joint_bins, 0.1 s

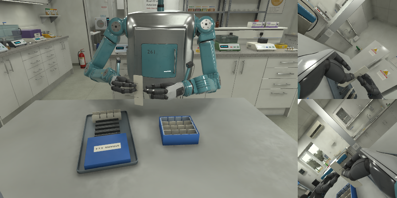R joints 12 35 -32 121 -8 -17 130, 488 -81 182, 36 93 0, 93 -36 0, 0, tips 15 39 124, 21 52 126, 4 53 125. L joints 26 12 -22 96 81 -46 38, 504 -23 180, -19 -98 -2, -98 18 10, 5, tips 15 -32 125, 16 -61 126, 6 -43 75. Torso joints 337. Base. Camera 1146 47 438, -90 -9 -42, -10 99 0

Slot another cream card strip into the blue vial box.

128 128 128 128 128 128 128 0 128 128 128 128 128 128 128 128 128 129 129 124 129 129 132 129 15 128 128 128 128 128 128 128 128 128 128 128 128 128
